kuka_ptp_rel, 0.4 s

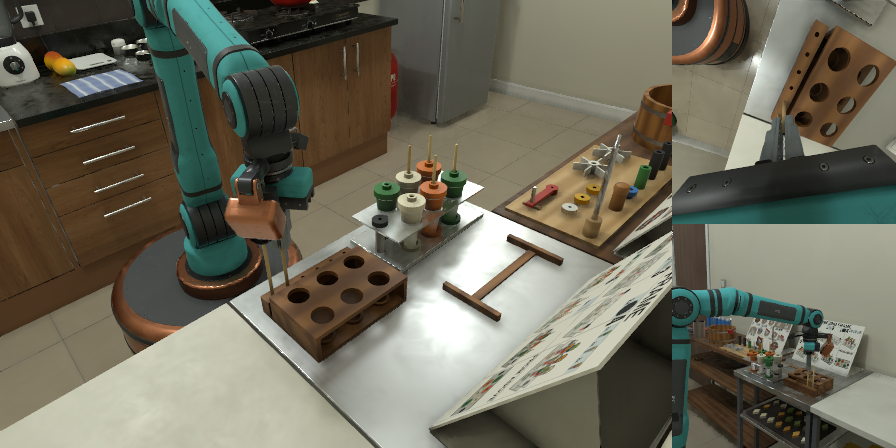R joints 29 1 101 0 78 41, 587 -295 134, 0 0 -100, 94 34 0, 5. Camera 997 -751 570, -46 69 -56, 85 52 -5

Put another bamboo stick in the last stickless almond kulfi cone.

PTP_REL {A1 0.01, A2 -0.25, A3 -1.79, A4 0.00, A5 2.03, A6 -0.01}
GRIP(0.0)
